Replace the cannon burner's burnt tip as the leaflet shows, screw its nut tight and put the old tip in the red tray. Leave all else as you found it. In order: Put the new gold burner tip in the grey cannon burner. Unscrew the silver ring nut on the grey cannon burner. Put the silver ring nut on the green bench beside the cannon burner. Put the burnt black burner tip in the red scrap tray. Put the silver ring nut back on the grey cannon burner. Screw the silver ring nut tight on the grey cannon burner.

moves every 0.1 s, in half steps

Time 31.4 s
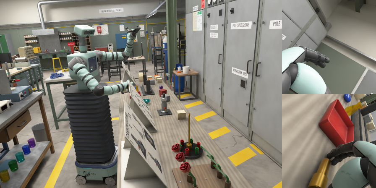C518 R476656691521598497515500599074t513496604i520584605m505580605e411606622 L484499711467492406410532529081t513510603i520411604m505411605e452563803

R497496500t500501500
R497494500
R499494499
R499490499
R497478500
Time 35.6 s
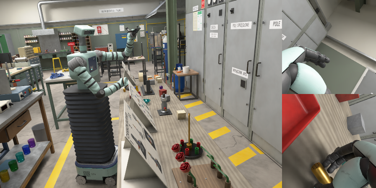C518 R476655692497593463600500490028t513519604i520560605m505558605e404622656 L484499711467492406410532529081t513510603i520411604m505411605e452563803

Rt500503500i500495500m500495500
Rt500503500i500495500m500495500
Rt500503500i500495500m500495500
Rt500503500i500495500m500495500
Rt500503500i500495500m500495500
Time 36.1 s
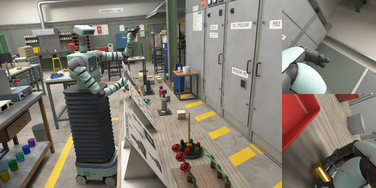C518 R476655692497593463600500490017t513523604i520554605m505552605e404622656 L483499711467492406410532529081t513510603i520411604m505411605e452563803

Rt500499500i500495500m500499500
Ri500495500
Ri500494500m500501499
Rt500507499i500498499m500496499
Rt501514497i499496498m500493498
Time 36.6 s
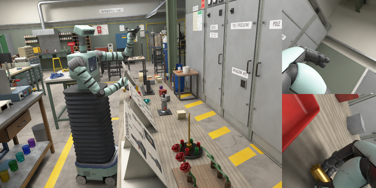C518 R476655692497593463600500490016t513521604i520549606m505550605e404622656 L484499711467492406410532529081t513510603i520411604m505411605e452563803

Rt502519495i499494497m499491497
Rt502517495i499493497
Ri499492497m499491496
hold
hold
hold
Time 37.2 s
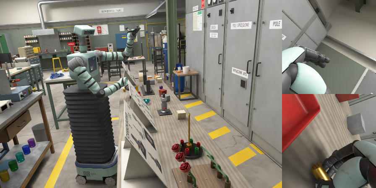C518 R476655692496593463600500490013t513524604i520549605m505549605e404622656 L483499711467492406410532529081t513510603i520411604m505411605e452563803

hold
hold
R497488497e506496497
R497476497e507496499
R497466500t500512497i499494498m500494498e504498504
R494458500503502500500e501500507
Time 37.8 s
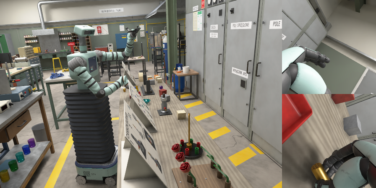C518 R475650692496593463600500490013t513524604i520549605m505549605e404622656 L484499711467492406410532529081t513510603i520411604m505411605e452563803

R493458499513502499500t500514496m500494497e496504499
R492464497525500497500t501516495i499493497m500493496
R493472493538498496500t501517494i498492497m500492496e487504459
R492480492551500494500e493496428
R492484492555500496500t501517495e487498422
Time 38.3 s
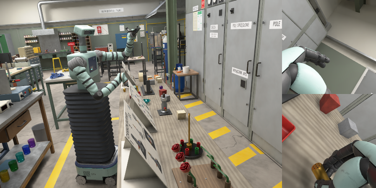C518 R474643693500600496600500490012t513524604i519549605m506549605e401623647 L483499711467492406410532529081t513510603i520411604m505411605e452563803

R493488490555500496500e473504436
R494488492557500494500
R493488493558500496500
R493490493558500496500
R493492493558500493500
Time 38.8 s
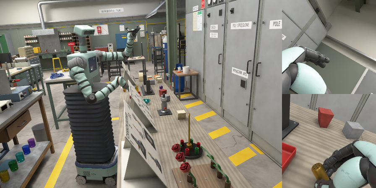C518 R472640693504588548600500491012t513524604i519549605m506549605e391625633 L483499711467492406410532529081t513510603i520411604m505411605e452563803

R493492493558500493500
R492494494558500496500
R493502496558500496500
R494510494557500494500
R496514496554500494500
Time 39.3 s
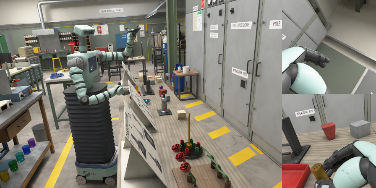C518 R471640693507550586600500492012t513524604i519549605m506549605e378626626 L483499710467492406410532529081t513510603i520411604m505411605e452563803

R499520496547502496500
R499526496528502497500
R499528496513502499500
R497524500
R497520500
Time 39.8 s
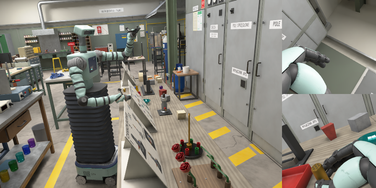C518 R471647692509533594600500491012t513524604i519549605m506549605e376626625 L484499710467492406410532529081t513510603i520411604m505411605e452563803

R499510501
R499500501i499493498
hold
R497496500
hold
